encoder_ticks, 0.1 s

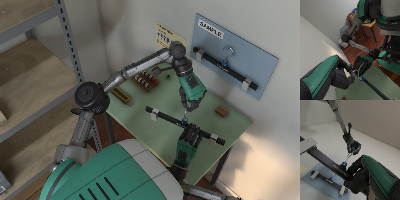R joints 80 34 -108 120 -68 -98 99, 504 -21 168, 100 3 3, -3 6 100, 18, tips 14 21 124, 20 55 127, 4 54 126, -13 54 122, -28 49 109. L joints 119 20 -81 63 133 -96 -61, 509 9 278, 0 1 -100, 42 91 1, 0, tips 16 -37 123, 16 -55 124, 7 -44 66, -9 -40 59, -21 -40 53. Torso joints 196. Base. Camera -115 -176 1144, 54 29 -79, 48 -88 0
2961,2433,824,3412,1276,935,3169,18,14,21,124,20,55,127,4,54,126,-13,54,122,-28,49,109,3397,2277,1130,2760,3557,957,1354,0,16,-37,123,16,-55,124,7,-44,66,-9,-40,59,-21,-40,53,196,0,0,2048

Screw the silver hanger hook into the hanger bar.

2958,2434,822,3409,1273,933,3174,4,15,50,115,20,37,119,4,49,123,-12,51,121,-27,48,109,3442,2399,1079,2971,3471,1173,1717,0,16,-36,122,16,-57,124,7,-44,68,-9,-40,60,-21,-40,53,198,0,0,2048
